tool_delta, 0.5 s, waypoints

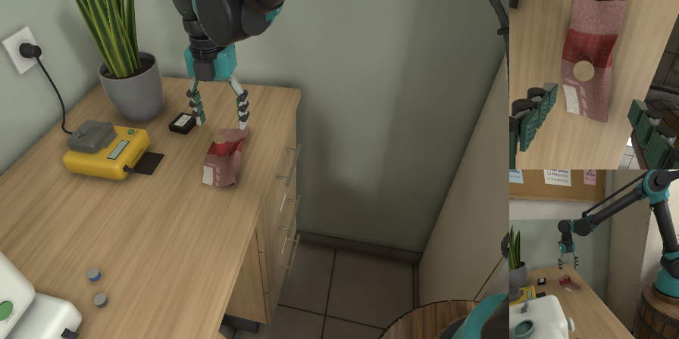R -104 464 642, 0 100 0, 97 0 -25, 80. Camera 1343, -5 69 72, 100 7 0

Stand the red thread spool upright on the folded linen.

R470542457500500500511
